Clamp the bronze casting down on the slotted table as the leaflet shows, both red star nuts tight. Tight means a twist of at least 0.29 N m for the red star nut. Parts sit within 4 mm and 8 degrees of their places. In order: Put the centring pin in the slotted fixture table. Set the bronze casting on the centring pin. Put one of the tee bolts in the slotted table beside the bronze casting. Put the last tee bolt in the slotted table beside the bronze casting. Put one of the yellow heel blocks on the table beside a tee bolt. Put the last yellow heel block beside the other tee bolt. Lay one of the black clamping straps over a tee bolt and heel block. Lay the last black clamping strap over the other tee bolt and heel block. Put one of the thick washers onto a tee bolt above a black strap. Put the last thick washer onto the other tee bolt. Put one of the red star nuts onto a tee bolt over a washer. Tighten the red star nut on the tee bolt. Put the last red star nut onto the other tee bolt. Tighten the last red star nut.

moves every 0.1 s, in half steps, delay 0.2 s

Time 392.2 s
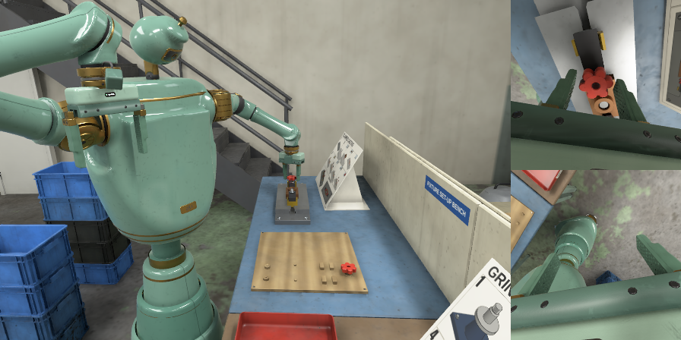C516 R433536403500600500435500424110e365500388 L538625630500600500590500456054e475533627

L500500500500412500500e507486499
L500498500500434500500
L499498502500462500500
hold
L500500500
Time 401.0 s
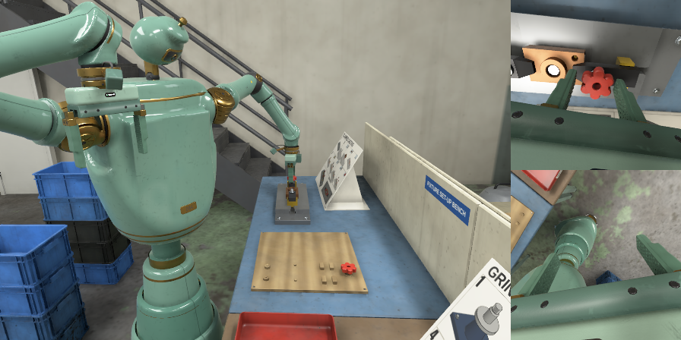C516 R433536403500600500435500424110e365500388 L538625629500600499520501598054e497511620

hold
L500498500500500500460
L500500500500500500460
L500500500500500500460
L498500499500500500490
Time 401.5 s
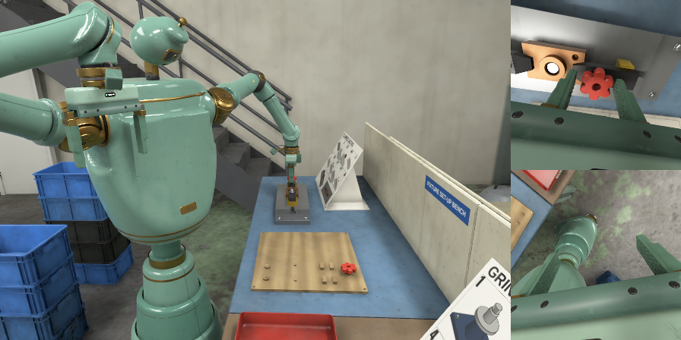C516 R433536403500600500435500424110e365500388 L538625629500600500516500599046e499510619

L498500499500506500490
L500500500500522500490e505498498
L499500502500544500500e503500499
L499500502500572500500
L499500502500596500500
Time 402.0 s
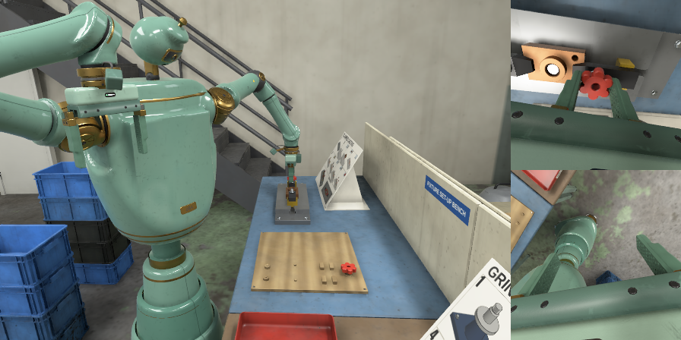C516 R433536403500600500435500424110e365500388 L538625629500600500523500597040e499510619

L499500502500606500500
L500500500500608500500
L500500500500606500500
L500500500500606500500e473520516
L500500500498608499500
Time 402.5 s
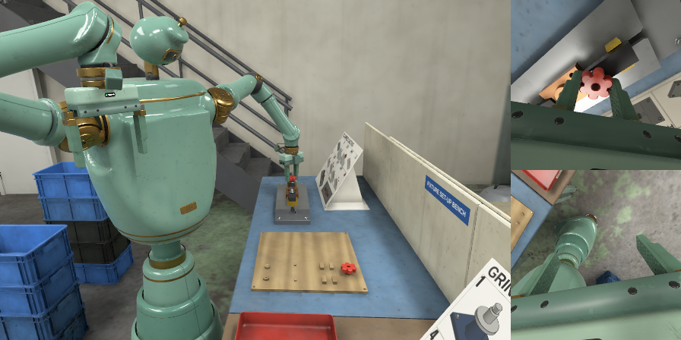C516 R433536403500600500435500424110e365500388 L538625630500600500588500548040e495512621

L500500500498608499500
L500498500500608500500
L500498500500606500500e476520509
L500498500500606500500e474524510
L498498499500608500500e476522509
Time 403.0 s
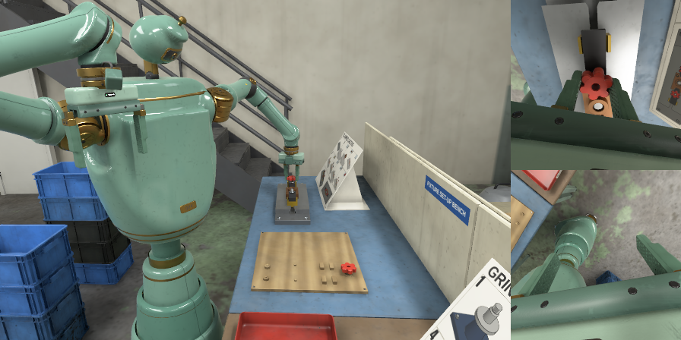C516 R433536403500600500435500424110e364500388 L538625630500600501588500453040e489517624

L498498499500608500500e482520507
L500498500497606501500e482520507
L498498499499606502500e482522507
L498498499500608500500e482520505
L497498501497608501500e480522504
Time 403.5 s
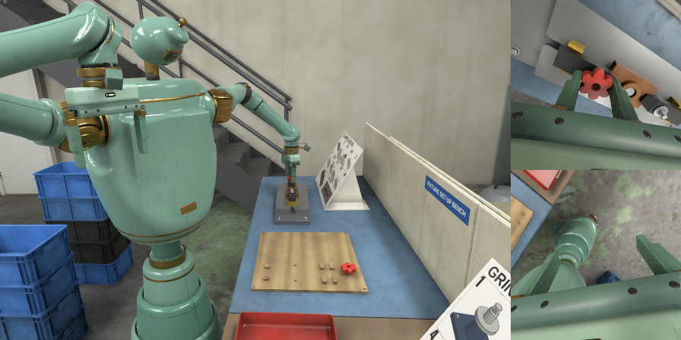C516 R433536403500600500435500424110e365500388 L538625630500600501510501400040e483523626

L497498501499608502500e483522503
L497498501500608500500e483520503
L497498501499608502500e486522502
L497498501499608502500e488520501
L497498501500606500500e488518501
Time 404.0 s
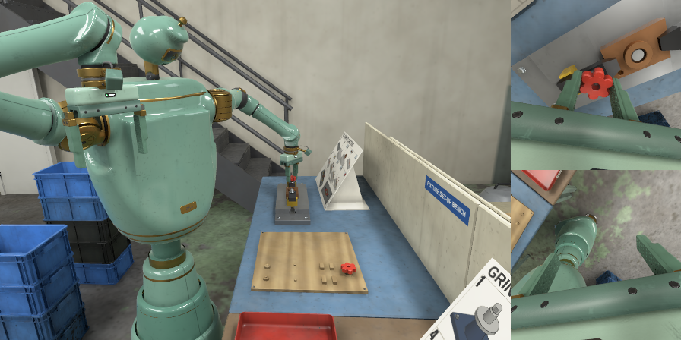C516 R433536403500600500435500424110e364500388 L538625630501600500422501437040e479528627

L499498502500596500500e491516500
L499498502500584500500e491514500
L497498501502570501500e491514500
L497496501502556501500
L497496501500536500500
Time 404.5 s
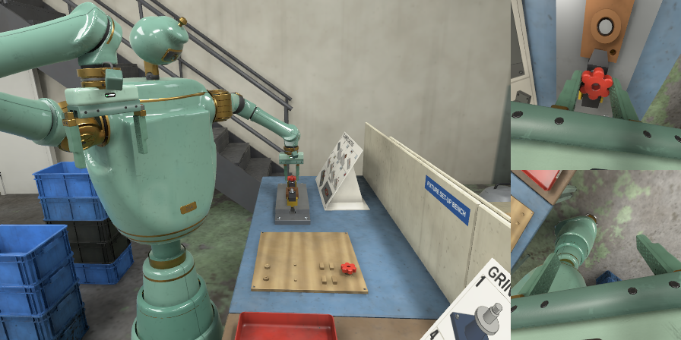C516 R433536403500600500435500424110e365500388 L538625630501600500402501521040e476533627

L497496501500520500500
L497496501500512500500
L498496499500512500500
L498496499500512500500
L498496499500512500500
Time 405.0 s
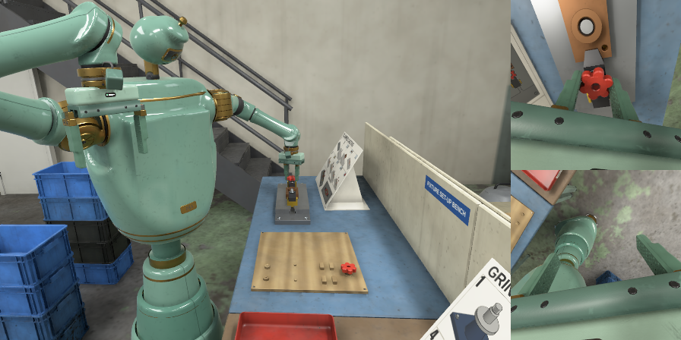C516 R433536403500600500435500424110e364500388 L538625630501600500413501549040e475535627

hold
L497496501500506500500
L497496501500506500500
L497496501500506500500
L497496501500506500500
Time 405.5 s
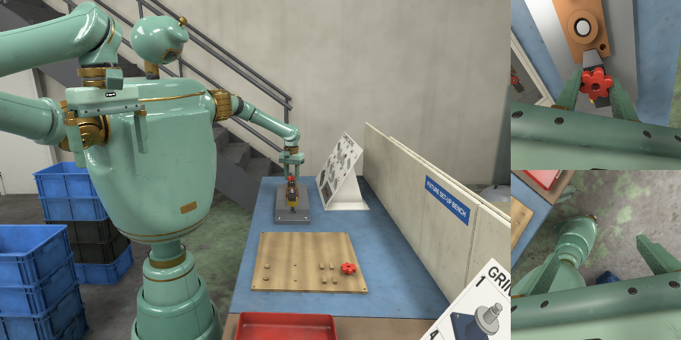C516 R433536403500600500435500424110e365500388 L538625630501600500416501554040e474535627

L498496499500506500500
hold
hold
L497496501500504500521
hold
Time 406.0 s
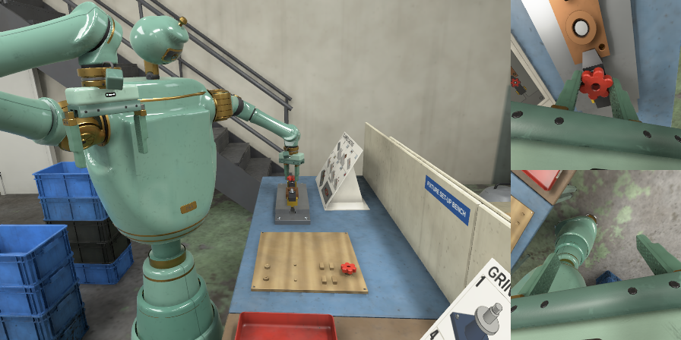C516 R433536403500600500435500424110e364500388 L538625630501600500418501557040e474535627

hold
hold
L501496498
L502482501
L501468498500498500500
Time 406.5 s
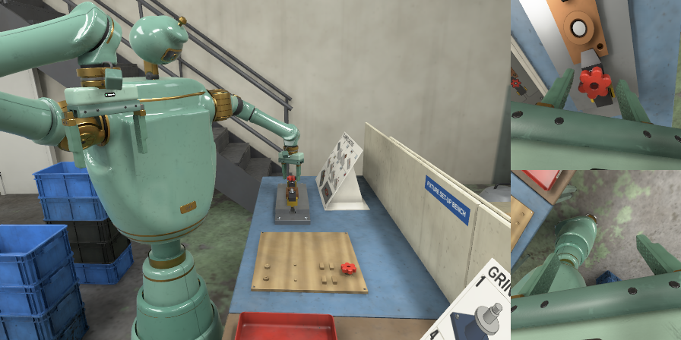C516 R433536403500600500435500424110e364500388 L538625630500600500419501558061e474535627

L501464487500496500500e495484502
L502470470502494501500e497486501
L509486441500492500500
L514500414499490502500
L514510399499488502500
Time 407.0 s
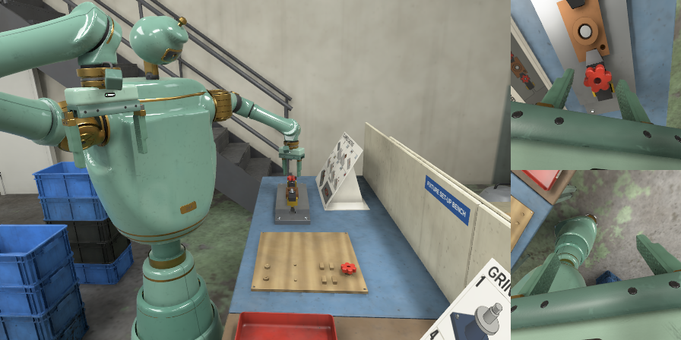C516 R433536403500600500435500424110e365500388 L538618627501600500417500556061e473531628

L514512395500488500500e548500491
L511510391500488500500e551504488
L512508389498488499500e560502483
L514508390498488499500e570502476
L518508392500488500500e574504472
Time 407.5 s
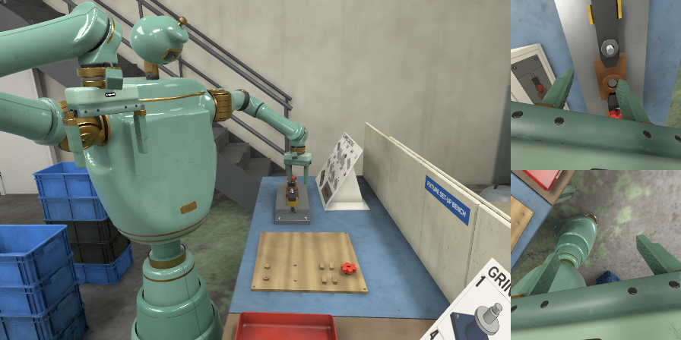C516 R433536403500600500435500424110e365500388 L542620601500600501412500547061e484530626

L518506392499488502500
L516504391497490501500
L513504392498490499500
L512506394500488500500
L515508393500488500500
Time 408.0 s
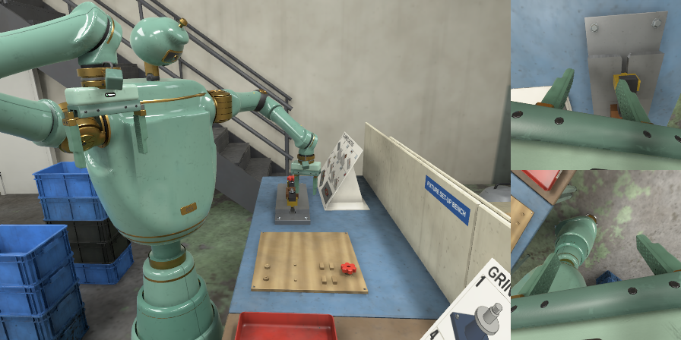C516 R433536403500600500435500424110e365500388 L547622572500600500407500538061e505530618

L518508392498488499500
L515506393498488499500e573500419
L511506393500488500500
L511506391500488500500
L510510390500488500500
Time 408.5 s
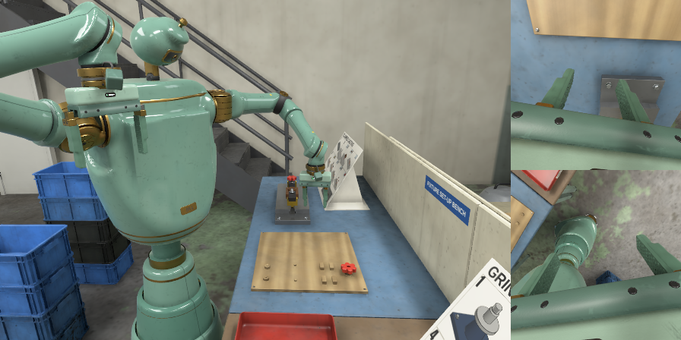C516 R433536403500600500435500424110e365500388 L551624543500600500404500527061e526532600

L514506390498488499500
L516506391498490499500e537504398
L515508393498490499500
L515508393498488499500
L515510393500488500500
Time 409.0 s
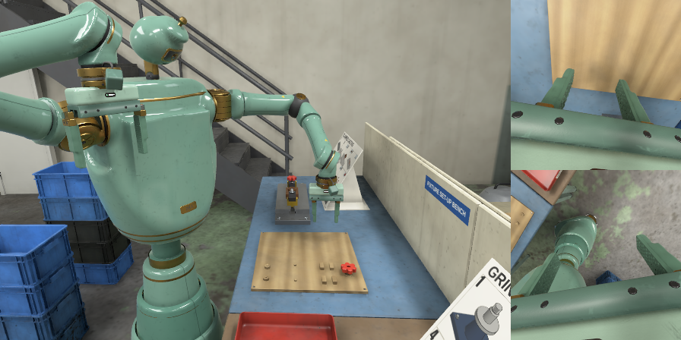C516 R433536403500600500435500424110e365500388 L555626514500600500401500517061e540533573

L515508393501488498500
L513506392499488497500
L512506394498490499500
L513512403498492499500
L511518422498494499500
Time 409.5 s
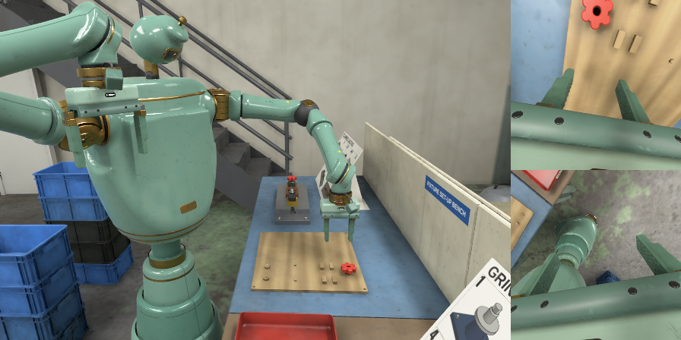C516 R433536403500600500435500424110e364500388 L560629485500600501400500505061e543537545

L508526453
L506528483
L503518499
hold
L501500503
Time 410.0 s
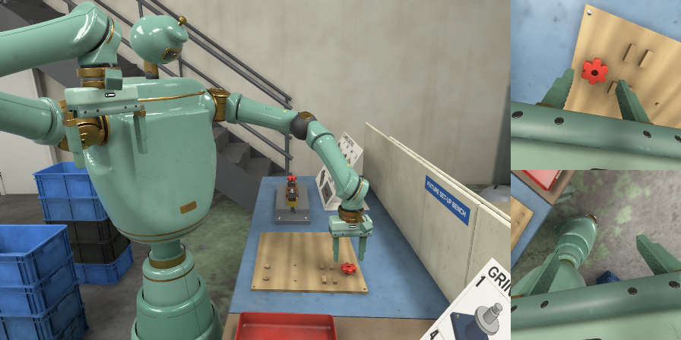C516 R433536402500600500435500424110e364500388 L562634468499600500400499501061e538545527

hold
hold
L499500502
L499510502e501500494
L499520502
L500526500
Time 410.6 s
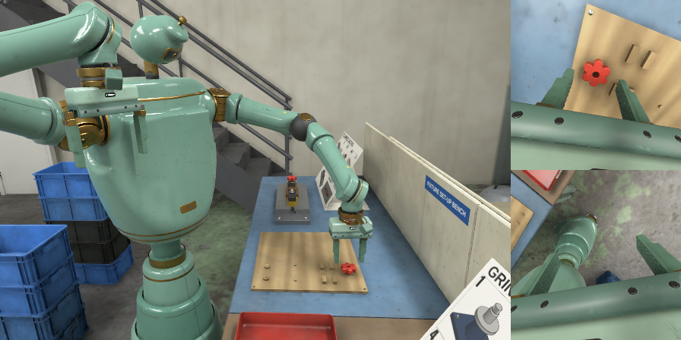C516 R433536403500600500435500424110e364500388 L562635468500600500400500501061e538545527

L500528500
L497524501
L500516500
L502508501
hold
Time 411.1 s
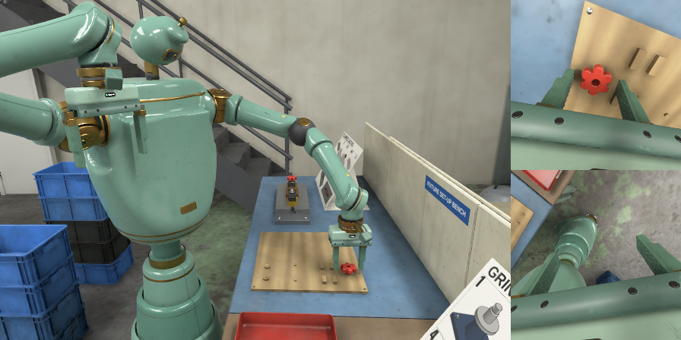C516 R433536403500600500435500424110e365500388 L562642468500600500400500501061e536549524

hold
L499498502501500498460
L500498500500500500460
L500500500500500500460
L498500499500500500490
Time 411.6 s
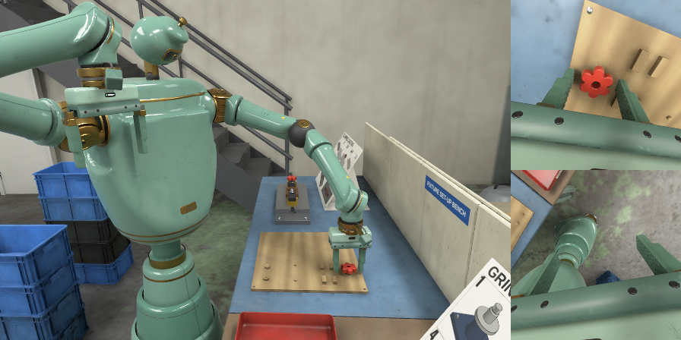C516 R433536403500600500435500424110e365500388 L562643468500600500400500501047e536550524

L499496502500500500490
L499484502500496500490
L499468502500490500500
L497450507500474500500
L494440517500456500500
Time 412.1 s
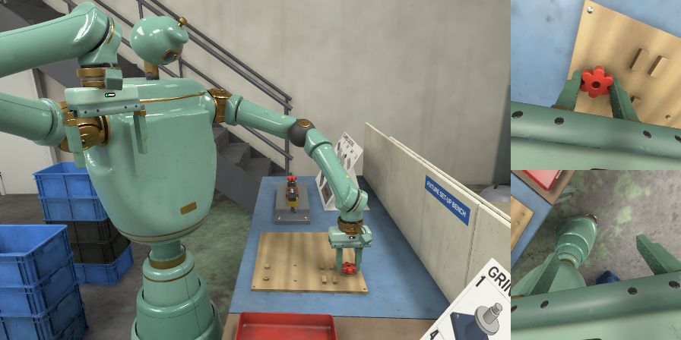C516 R433536403500600500435500424110e365500388 L562642468500600500400500500040e536549525

L489452543500442500500
L484472570501436503500e523452565
L481484586501432503500
L481486592501428503500
L480488594501426503500
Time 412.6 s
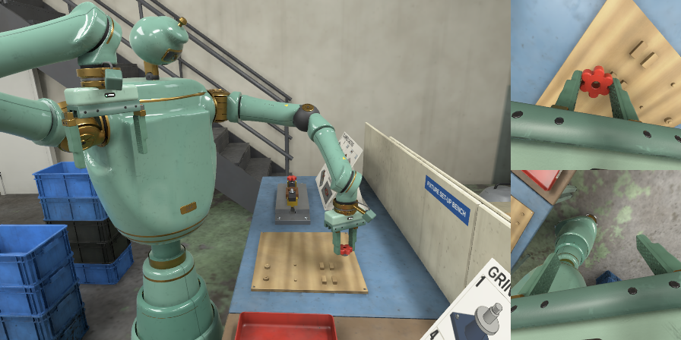C516 R433536403500600500435500424110e365500388 L560630476501600500408501460040e542537536

L481488597499426502500e501488595
L483488597500426500500e494492601
L482486599502428501500e487500604
L481486597502428501500
L482486595500428500500
